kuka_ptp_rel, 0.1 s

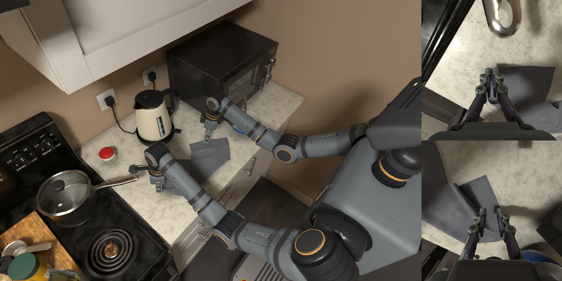R joints 43 -13 64 -5 -101 -27, 632 -95 957, 10 8 -99, 55 -83 -1, 23. L joints 37 -1 77 -5 -109 41, 600 224 957, 7 6 -100, 67 -74 0, 2. Torso joints 785. Camera 181 463 1816, 38 -50 -78, -76 -65 4

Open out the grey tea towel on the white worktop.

R: PTP_REL {A1 1.20, A2 0.01, A3 -2.17, A4 1.30, A5 1.92, A6 -3.50}
L: GRIP(0.0)
